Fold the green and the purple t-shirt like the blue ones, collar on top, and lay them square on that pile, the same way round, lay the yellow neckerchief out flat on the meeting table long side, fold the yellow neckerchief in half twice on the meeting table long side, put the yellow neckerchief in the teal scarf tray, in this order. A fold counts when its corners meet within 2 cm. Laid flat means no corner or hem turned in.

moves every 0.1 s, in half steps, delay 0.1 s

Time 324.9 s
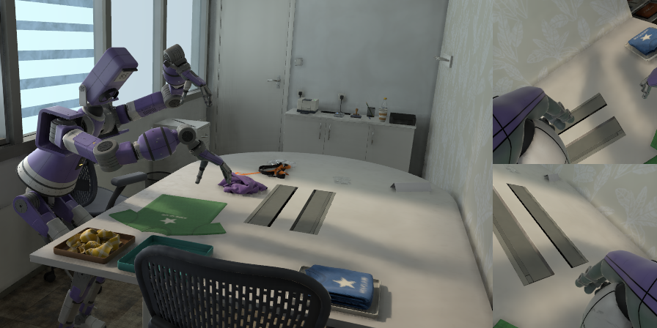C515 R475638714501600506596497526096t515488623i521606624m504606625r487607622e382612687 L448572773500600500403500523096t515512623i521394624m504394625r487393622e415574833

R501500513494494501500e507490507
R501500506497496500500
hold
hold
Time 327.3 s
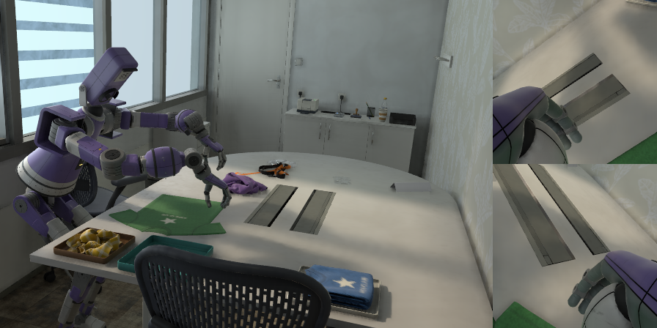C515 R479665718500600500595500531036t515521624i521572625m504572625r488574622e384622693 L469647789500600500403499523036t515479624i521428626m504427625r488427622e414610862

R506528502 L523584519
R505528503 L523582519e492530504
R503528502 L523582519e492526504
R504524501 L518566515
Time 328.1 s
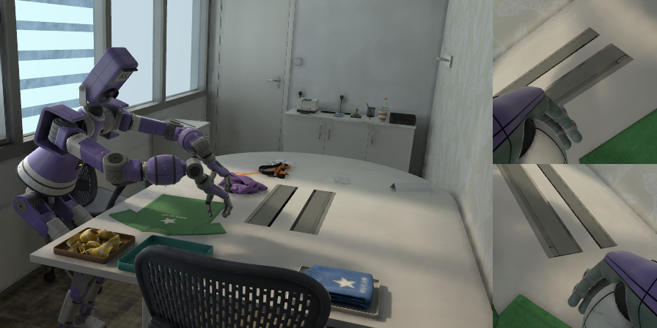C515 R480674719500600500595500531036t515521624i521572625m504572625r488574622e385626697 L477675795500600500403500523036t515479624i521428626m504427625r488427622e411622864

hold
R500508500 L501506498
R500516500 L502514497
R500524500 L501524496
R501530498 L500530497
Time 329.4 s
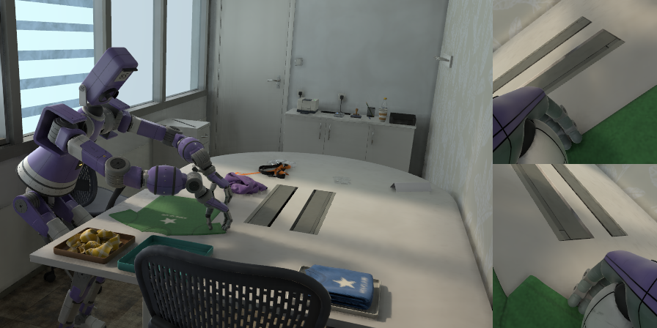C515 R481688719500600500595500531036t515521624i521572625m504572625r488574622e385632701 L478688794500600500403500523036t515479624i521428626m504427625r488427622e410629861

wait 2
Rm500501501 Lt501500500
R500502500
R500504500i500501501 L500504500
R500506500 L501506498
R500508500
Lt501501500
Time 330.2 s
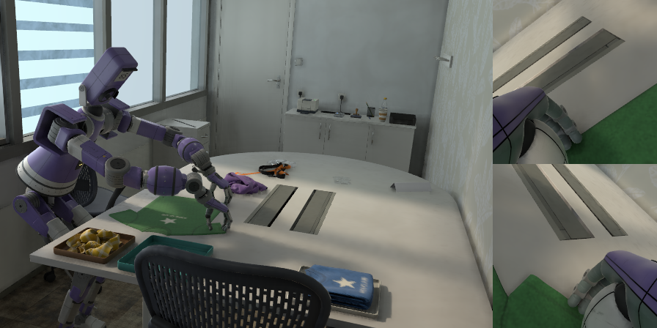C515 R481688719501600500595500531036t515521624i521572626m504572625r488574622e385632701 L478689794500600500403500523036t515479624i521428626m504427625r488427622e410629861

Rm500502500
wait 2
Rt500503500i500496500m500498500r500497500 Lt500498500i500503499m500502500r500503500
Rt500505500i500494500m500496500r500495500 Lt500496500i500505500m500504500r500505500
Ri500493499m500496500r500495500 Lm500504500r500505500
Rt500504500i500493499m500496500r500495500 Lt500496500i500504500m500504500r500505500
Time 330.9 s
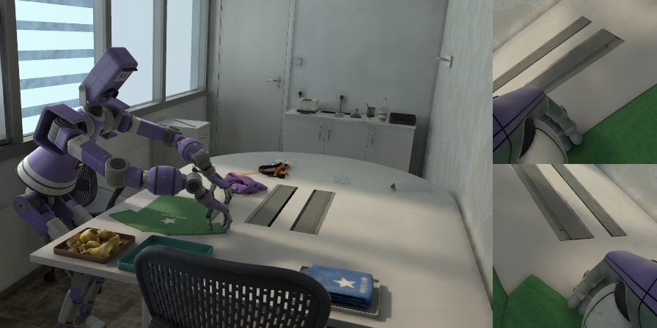C515 R481688719501600500595499531032t515523624i521569626m504571625r488571622e385632701 L478689794500600500403500523033t515478624i521430625m504429625r488430622e410629861

Rt500504500i500495500m500496500r500495500 Lt500496500i500505500m500504500r500505500
Rt500504500i500496500m500496500r500495500 Lt500496500i500505500m500504500r500505500
Rt500504500i500496500m500496500r500495500 Lt500496500i500504500m500504500r500505500
Rt500505500i500496500m500496500r500495500 Lt500496500i500505500m500504500r500505500
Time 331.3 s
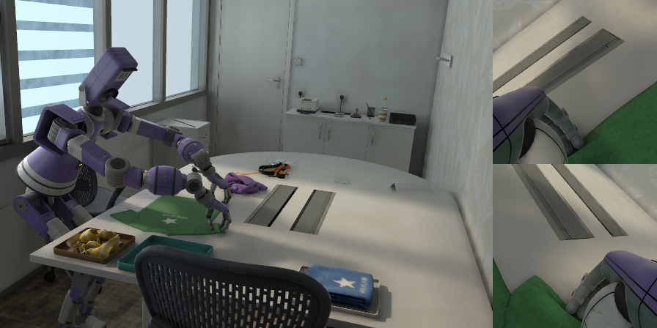C515 R481688719500600500595500531022t515527624i521562625m504566625r488564622e385632701 L478689794500600500403500523023t514474624i521436625m504435625r488436622e410629861

Rt500505500i500496500m500496500r500495500 Lt501495500i500505500m500504500r500505500
Rt500505500i500496500m500496500r500495500 Lt501495500i500505500m500504500r500505500
Rt500505500i500496500m500496500r500494500 Lt500495500i500505500m500504500r500505500
Rt500505500i500496500m500496500r500494500 Lt500495500i500505500m500504500r500505500
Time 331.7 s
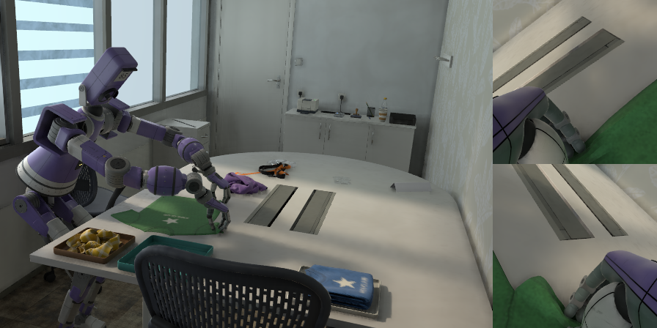C515 R481688719500600500595500531011t515532624i521557625m504560625r488558622e386632701 L478689794500600500403500523013t515469624i521442625m504440625r488443622e410629861

Rt500505500i500496500m500496500r500494500 Lt500495500i500505500m500504500r500506500
Rt500506500i500495500m500496501r500494500 Lt500495500i500506500m500504501r500506500
R500508500t500506500i500495500m500496501r500495500 Lt500494500i500506499m500504500r500506500
R500508500t500507500i500494499m500495500 Lt500493500i500506499m500505500
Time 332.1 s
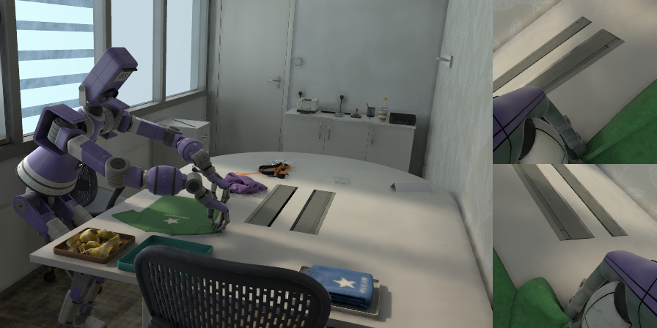C515 R481688719500600500595500531004t515536625i521553626m504556625r488551622e386632701 L478689794500600500403500523005t515466625i521447626m504444625r488449622e410629861

Rt500503499m500494499 Lt500497499m500506499
Ri500497499m500494499 Lm500506500
Rt501512497i499494498m500498499 Lt500493498i500502499m500502499
Rt503530488i498484493m500494496 Lt502476493i499510496m500504497
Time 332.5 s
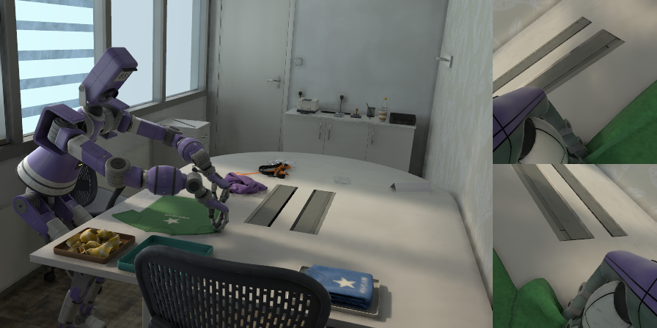C515 R481688719500600500595500531000t514536626i521551626m504551626r488547622e386632702 L478688794500600500403500523001t514466626i521451625m504449626r488453622e410629861

Rt506544476i497476487m501490493 Lt505461482i498518491m501508494
Rt507548470i496471484m501487492 Lt507450470i496526485m501513492
Rt507547471
Li497528484
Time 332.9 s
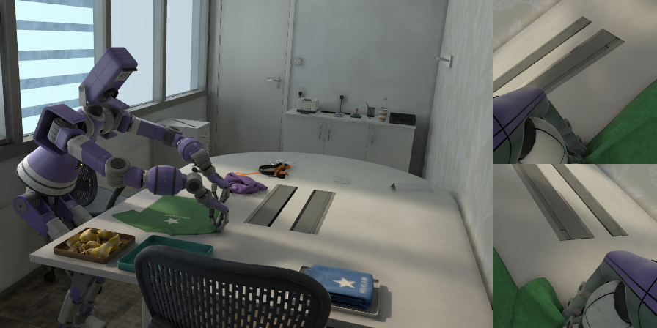C515 R481688719500600500595500531000t515540625i522551626m505551625r488547622e386632702 L478688794500600500403500523000t515463625i521450626m505449625r488454622e410629861

Lt507452471
hold
hold
R498492499500502500500e498492489 L502498501501500498500e502492504
R498476499501504498500 L504488501500500497500
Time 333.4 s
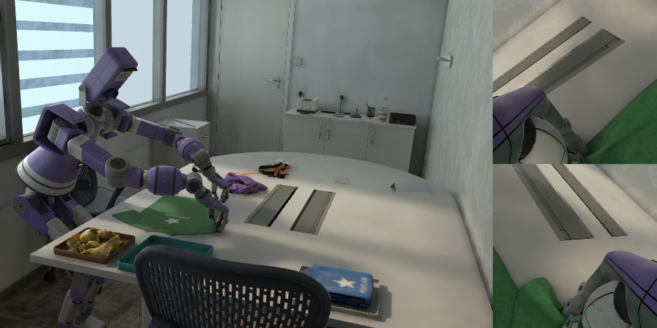C515 R481688719500600500595500531000t516540625i522551626m508551625r488547622e386632702 L478688794500600500403500523000t515462625i521449626m507448625r488454622e410629861

R497454500502504494500 L504476501498500496500
R494438501503506492500 L504466501499500494500
R493430500503506492500 L506460499497500493500
R496430499502506494500 L508458496497500493500
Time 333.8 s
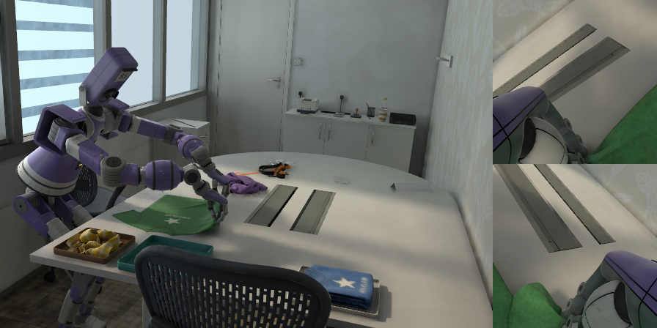C515 R480678719505600501596495527000t516540625i522551626m508551625r488547622e383629695 L479683794504600499403504523000t515462625i521449626m507448625r488454622e411627862

R497436500502506494500 L510460497499500494500
R500436500503506492500 L510460497499500494500
R498432499503506492500e495472479 L511456498499500494500
R497434498502506494500 L511454498499500494500
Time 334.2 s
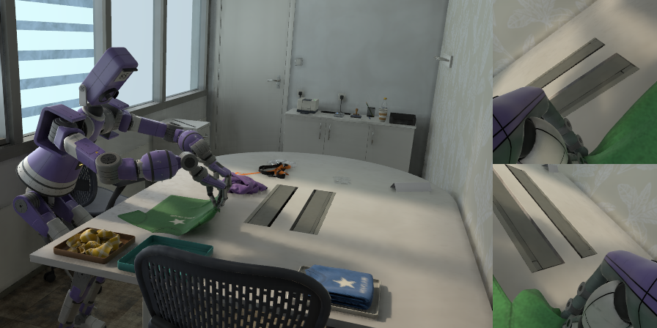C515 R480663719511599502597489522000t516540625i522551626m508551625r488547622e381625690 L481674793508600498403509523000t515462625i521449626m507448625r488454622e411624863

R498434499502506494500 L513454499499500494500e503480502
R500436500501506491500 L513454499500500493500e503478502
R498436499501506491500 L513452499499500492500e503480502
R498436499503506490500 L512452496497500490500e502484504
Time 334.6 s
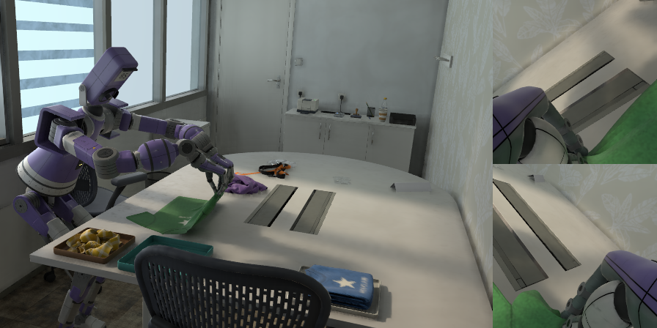C515 R480650719516599503597484518000t516540625i522551626m508551625r488547622e380619687 L484665793512599497403513522000t515462625i521449626m507448625r488454622e412620863

R501436498502506487500 L515450496496502488500e503484502
R503440500501506488500 L521448495498502486500
R507438497501508488500 L522446496496502488500
R511436498500508486500 L523446495495502487500
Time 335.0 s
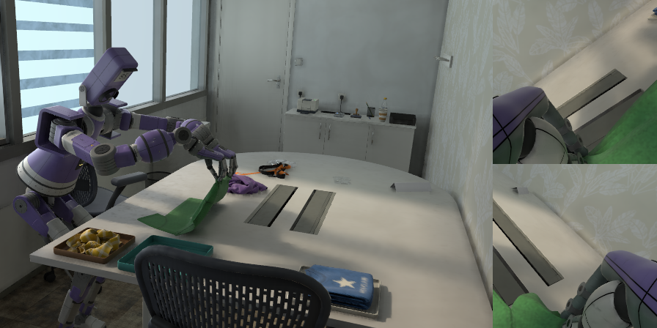C515 R480634718525597503596474513000t516540625i522551626m508551625r488547622e379616684 L488652792522597495405523523000t515462625i521449626m507448625r488454622e412616864

R514436498500508486500 L526446494496502485500
R517436497500508486500 L529440491498502486500
R515436496500508486500 L527436490498502486500
R514436498502506484500 L526434491496502485500e506478492
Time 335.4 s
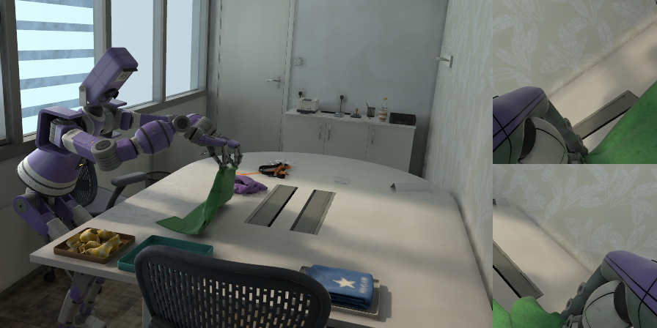C515 R484620717536593501593464507000t516540625i522551626m508551625r488547622e380611685 L494639790532594492409533524000t515462625i521449626m507448625r488454622e414614862

R514440498503506485500 L523436495496502485500e506476492
R516438499502508487500 L525438496496502488500e506476492
R514438498500508486500e509476509 L523440495496502488500
R513436499500508486500e507470507 L522438496496502485500
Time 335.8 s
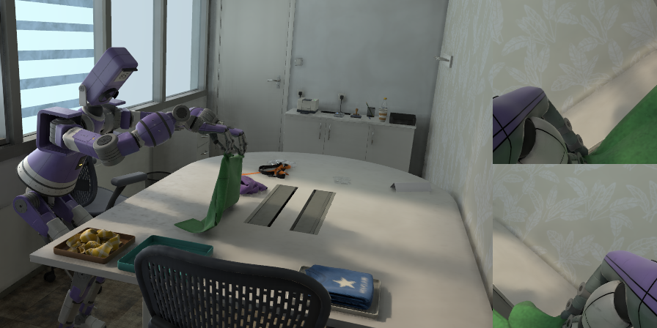C515 R487606717546589500589454501000t516540625i522551626m508551625r488547622e382607687 L500625789541590488413543524000t515462625i521449626m507448625r488454622e415608860

R511436498500508486500 L518438496496502485500
R508438499500506486500 L512442496496502488500
R508436499499504487500 L511440495496502488500
R507436497499502487500 L511438495496502488500
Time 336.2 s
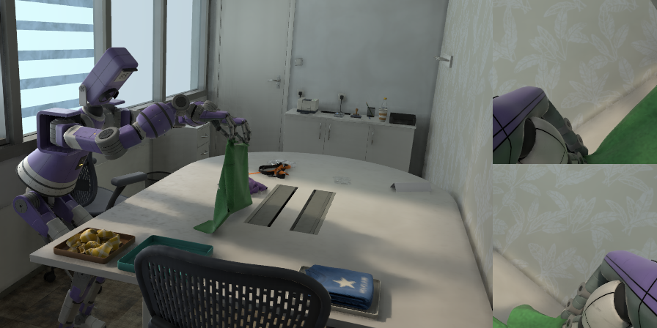C515 R490592716555584498584445497000t516540625i522551626m508552625r488547622e383601689 L504611787550585485418552524000t515461625i521448626m507448625r488454622e416605859

R506440499499502487500 L510440497498502489500
R506438499501502488500 L510440497498502489500
R507436500500502490500 L511440498496502488500
R507434500498502489500 L510442497495502489500e500478493
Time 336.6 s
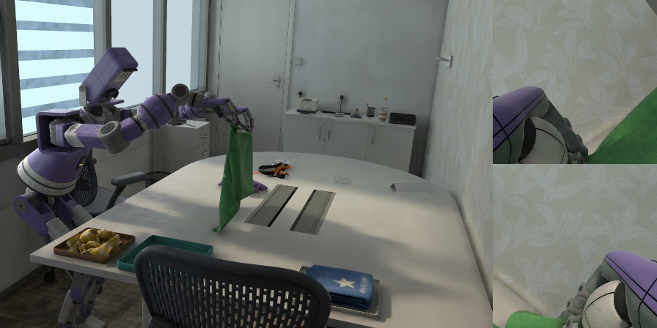C515 R492578716562579497579438496000t516540625i522551626m508552626r488547622e385596691 L507597786557581483423559524000t515461625i521448626m507448625r488454622e416601857

R506446499500502490500 L508450499497502490500e501476496
R501462498500502493500e503482507 L506464499497500493500
R501484498 L503484502500500497500e502496497
R500488500e498492499 L500488500
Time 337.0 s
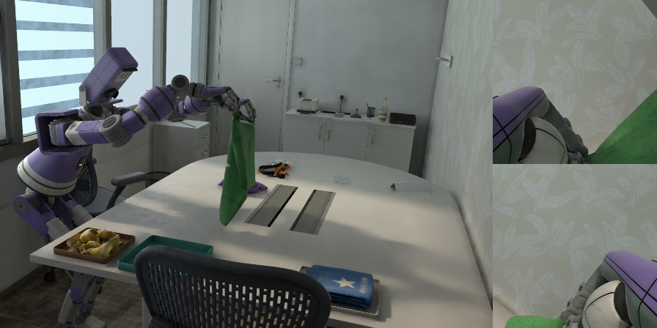C515 R493566716566575496574433495000t516540625i522551626m508552626r488547622e386591694 L509587786561577480427564523000t515461625i521448626m507448625r488454622e417596855

R501506498500500500500 Le501508498
hold
hold
hold
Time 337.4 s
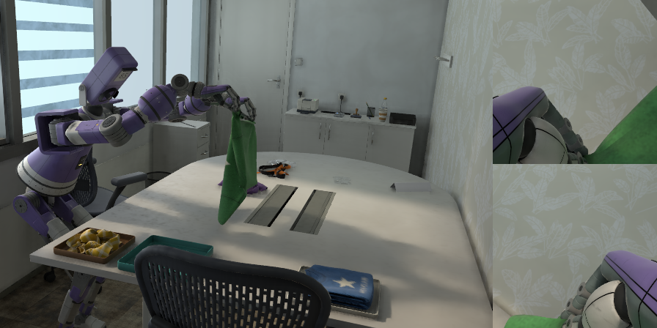C515 R493567716567574496574433495000t516540625i522551626m508552626r488547622e386590694 L508587786561577480427564524000t515461625i521448626m507448625r488454622e417596855

hold
hold
hold
hold
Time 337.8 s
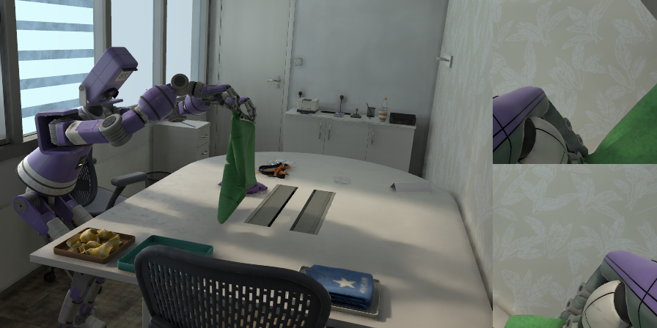C515 R493567716567574496574433495000t516540625i522551626m508552626r488547622e386590694 L508587786561577480427564524000t515461625i521448626m507448626r488454622e417596855

hold
hold
hold
hold
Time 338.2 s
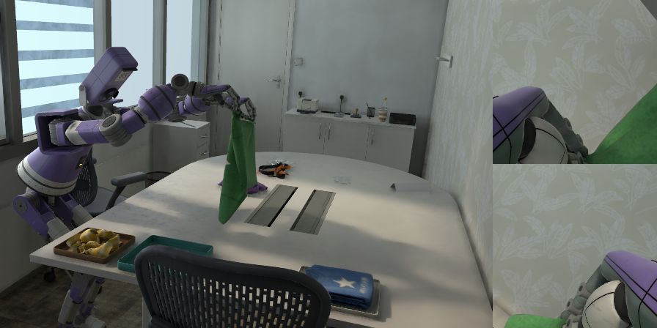C515 R493567716567574496574433495000t516540625i522551626m508552626r488547622e386590694 L508587786561577480427564524000t515461625i521448626m507448626r488454622e417596855

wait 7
R506516499 L506512499
R511532498500500503500 L510528500
R515546496 L514544498
R511548498499500504500 L512550496
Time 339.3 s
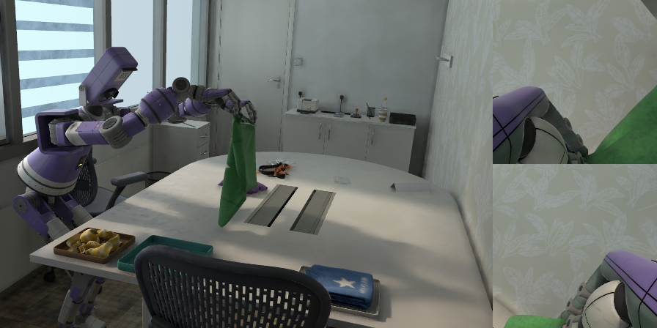C515 R494571715566575496575434495000t516540625i522551626m508552626r488547622e386592694 L510592786561577480427564524000t515461625i521448626m507448626r488454622e417598855

R504546498499500504500 L504548498
R497540500499500504500e494516488 L496540502500500503500
R483534503501500506500e489510480 L482532504
R468530507501500506500 L470528508501500506500e490508527
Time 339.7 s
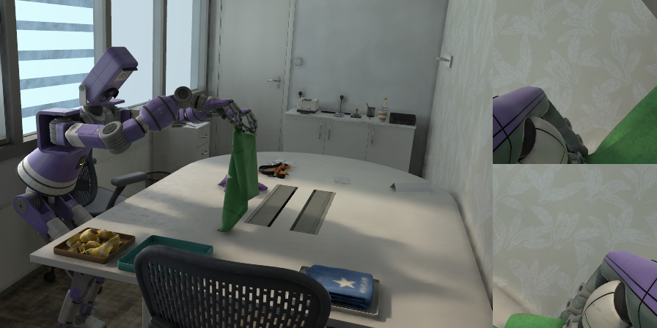C515 R495580715564577495577436495000t516540625i522551626m508552626r488547622e386597693 L511600786561577480427564524000t515461625i521448626m507448626r488454622e417603856

R455526508501500506500 L456526510503500507500
R446520513501500506500 L446520513503500507500
R441524514501500508500 L442526513503500507500
R444524514501500508500 L445522512501500506500
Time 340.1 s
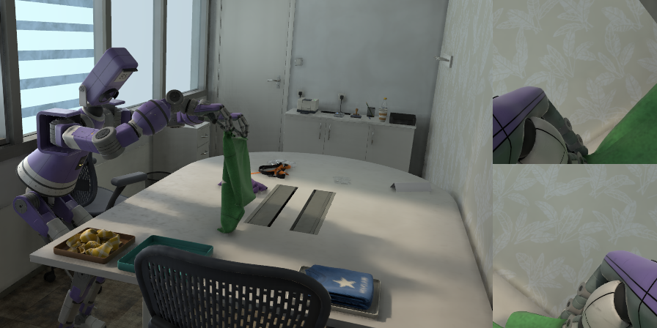C515 R484587718560580496580440495000t516540625i522551626m508552626r488547622e381601686 L500607788557580482424560525000t515461625i521448626m507448625r488454622e414605863

R449526513500500507500 L448528512501500506500
R455528512500500507500 L451528510503500507500
R456530510 L454530509503500507500
R455530508501500506500 L457532509503500507500
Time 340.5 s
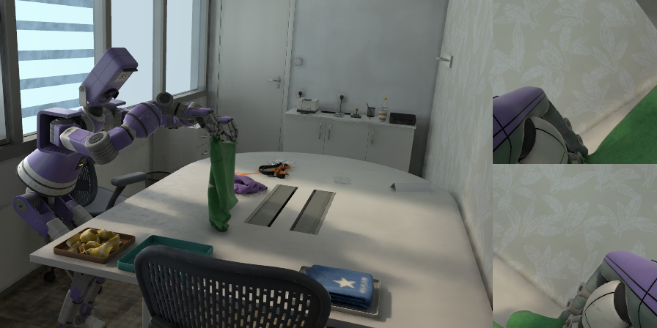C515 R474592720557582496582443494000t516540625i522551626m508552626r488547622e377604681 L490612791555582483422557525000t515461625i521448626m507448625r488454622e410608870

R459530506500500507500 L458534507503500507500e485506521
R461532507500500507500 L458532507501500506500e484502523
R459536510500498507500 L460534508501502506500
R459534510501500506500 L463536508501502506500
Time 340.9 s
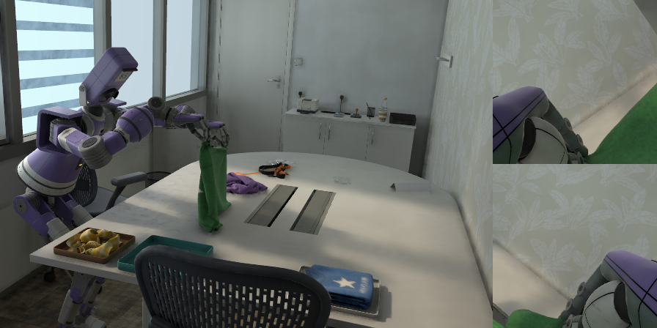C515 R464600722553585496585447494000t516540625i522551626m508552626r488547622e372608677 L479620793551585484419553526000t515461625i521448626m507448625r488454622e407610875

R460534511501500506500e482508487 L463536508503500507500
R463536511500500507500e484506488 L461538509503500507500
R466538510500500507500e484510488 L463536508501500506500
R467536509501500506500 L466538510502500504500
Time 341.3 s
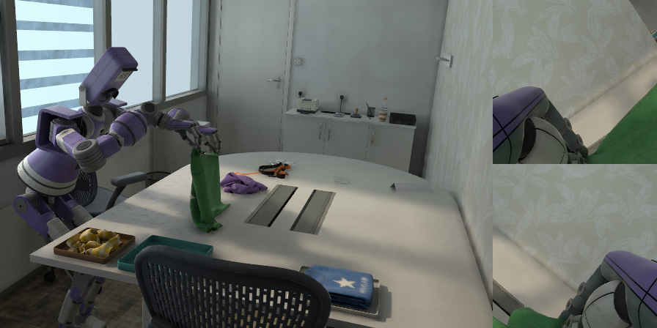C515 R455608725549587496587451494000t516540625i522551626m508552626r488547622e368610674 L470628795547587484417550527000t515461625i521448626m507448625r488454622e403612879

R472530505501500506500 L473530508502500504500
R479524502 L479524505502500504500
R489512502 L489512502500500503500
hold
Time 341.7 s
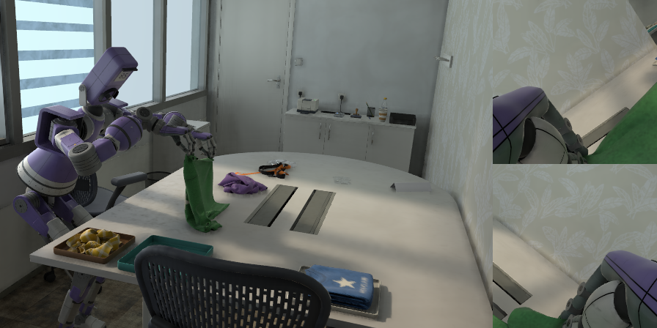C515 R450614726547588497588453494000t516540625i522551626m508552626r488547622e365613672 L465634796545588486416547527000t515461625i521448626m507448625r488454622e400614882

hold
hold
hold
hold
hold
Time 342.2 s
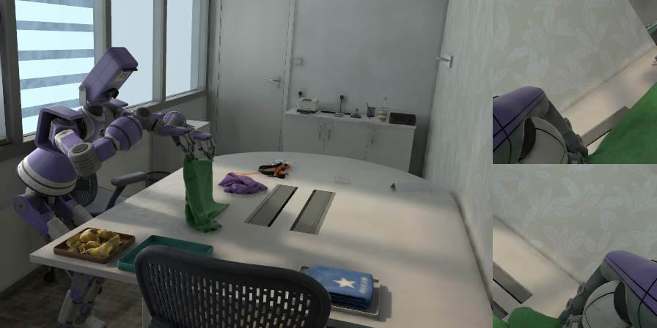C515 R449614726547588497588453494000t516540625i522551626m508552626r488547622e365613672 L465635796545588485416547527000t515461625i521448626m507448625r488454622e400614882

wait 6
R492508501499498504500 L490506503502500504500
R482516504501498508500 L482514504503502507500
R473524508501498513500 L471522506505502511500
R464530509500496514500 L465530507505502513500
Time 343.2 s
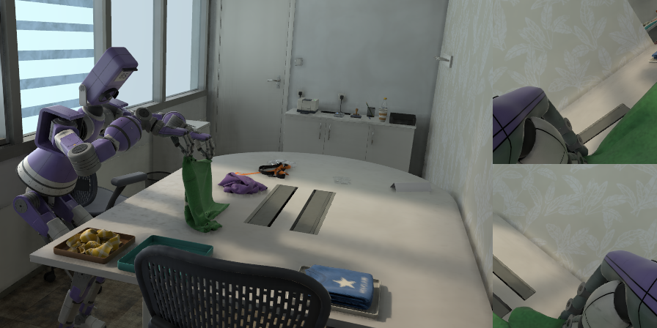C515 R448615726545589497589455495000t516540625i522551626m508552626r488547622e364613671 L463636797543589486415545528000t515461625i521448626m507448625r488454622e400614883

R461532507500496514500 L463532508504504515500
R461532507501496516500 L463534508506504516500
R463530508500496517500 L464532509506502516500
R464530509500496517500 L465532507506502516500
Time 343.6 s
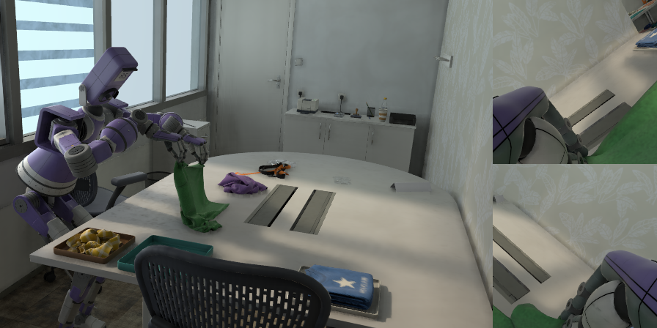C515 R440622728536593498593464497000t516540625i522551626m508552626r488547622e361614670 L455642798534593488412536531000t515461625i521448626m507448625r488454622e397615885

R464530509500496517500 L464532506506504516500
R465530507500496517500e492496494 L465532507507504515500
R464532509500496517500 L464532509505504513500e491494509
R464532509501496516500 L464532506504502515500
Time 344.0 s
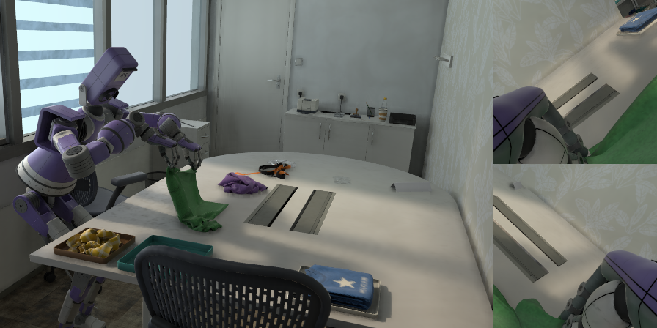C515 R432629730524597499597476500000t516541625i522551626m508552626r488547622e360615669 L447649800522597492409524535000t515461625i521448626m507448625r488454622e396615887

R463534508501496516500 L464534506506502516500
R464534506500496517500 L462536505506504516500
R465534507498496516500 L465534507507504515500
R464532509498496516500 L467532509507504515500
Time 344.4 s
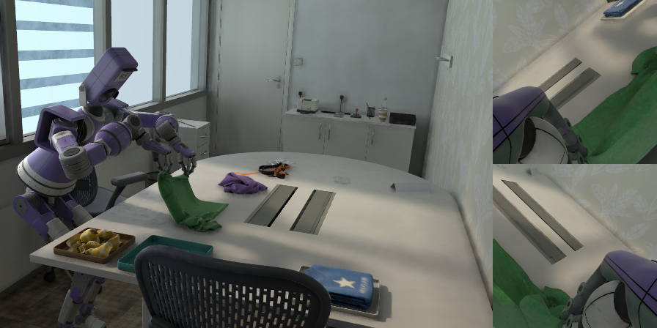C515 R422637732510599500599490503000t516541625i522551626m508552625r488547622e358616668 L437658802510599496408511538000t515461625i521448626m507448625r488454622e394615888

R464534509498496516500 L465532507507504515500
R466536510498496516500 L467532509507504515500
R467536509498494516500 L467534509507502515500
R465536507498494516500 L465538507507502515500
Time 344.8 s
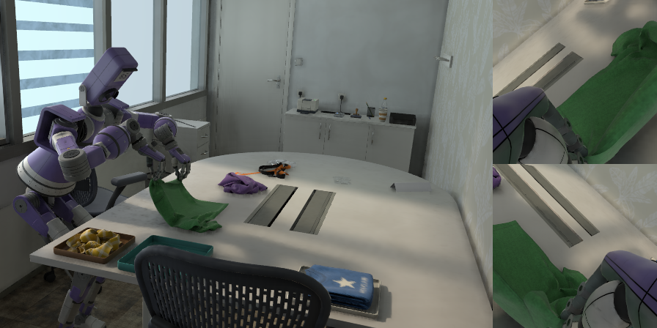C515 R414645734499600499600501506000t516541625i522551626m508552625r488547622e357618668 L429665804499600501409499541000t515461625i521449626m507448625r488454622e393617889

R465534507498496516500 L464536506505504513500
R467532509498496516500 L465534507505504513500
R474526509501496513500 L473526508505502513500
R481520506500498510500 L479520505505502511500
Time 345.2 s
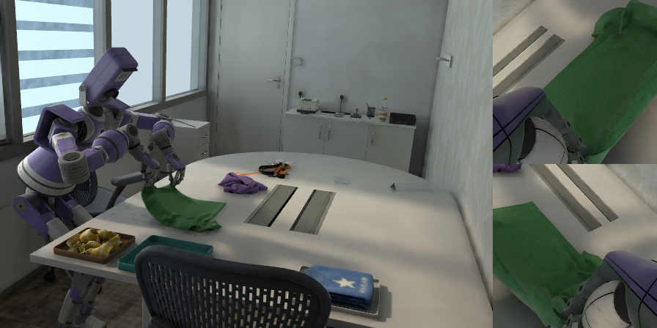C515 R406652736487599498599513510000t516541625i522551626m508552625r488547622e356621668 L421673806489599506410487542000t516461625i521449626m507448625r488454622e392619889

R489510502e498496499 L492510501
L497504500
hold
hold
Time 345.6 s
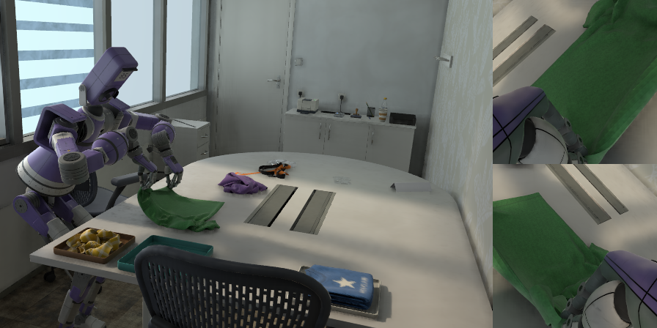C515 R403655737482598498598518510000t516541625i522551626m508552625r488547622e356621668 L419676807484598508411482543000t516461625i521449626m507448625r488454622e392619889

hold
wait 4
B497504500
B493511500
B488519500
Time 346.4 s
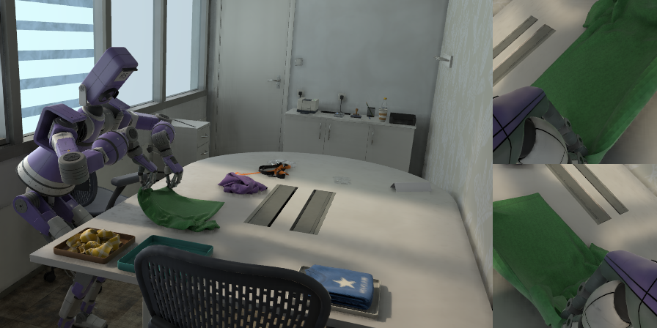C515 R403655737482598498598518510000t516541625i522551626m508552625r488547622e355621669 L418676807484598508411482543000t516461625i521449626m507448625r488454622e392619890

R499498504 B485525500
B482530500
B481531500
B481530500
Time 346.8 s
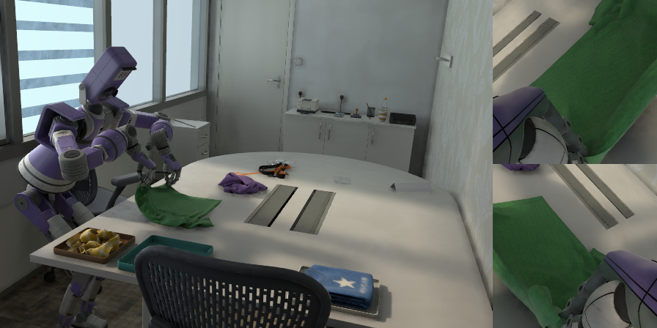C515 R399655748482598498598518510000t516541625i522551626m508552625r488547622e352621680 L415676819484598508411482543000t516461625i521449626m507448625r488454622e388619901

B483527500
B487522500
B491515500
hold
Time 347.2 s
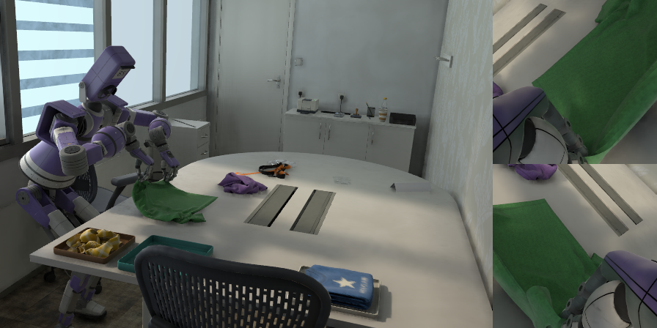C515 R394655762483598498598518510000t516541625i522551626m508552625r488547622e347621693 L410676833484598508411483543000t516461625i521449626m507448625r488454622e383619914

Ri495471484
hold
hold
hold
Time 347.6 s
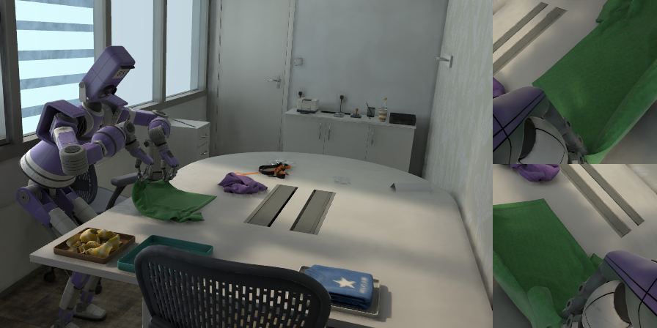C515 R394655763483598498598518510000t516541625i522551626m508552625r488547622e346621695 L409676834484598508411482543000t516461625i521449626m507448625r488454622e383619916

hold
hold
hold
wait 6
R493508503500500503500 L497504500
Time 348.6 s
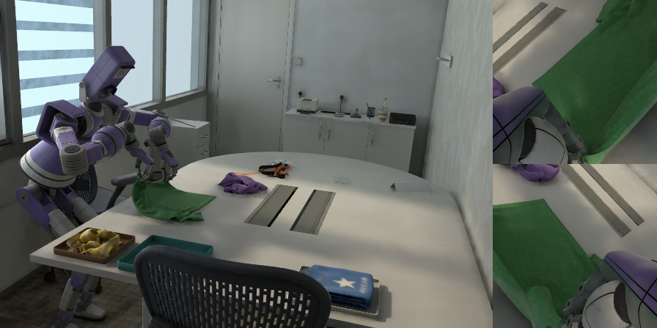C515 R394655764482598498598518510000t516541625i522551626m508552625r488547622e346621695 L409676834484598508411482543000t516461625i521449626m507448625r488454622e383619916

R485520504499500504500 L494508501
R478532507498502506500 L492510504
R474538509499502509500 L491514506
R470542511499500509500 L488516506
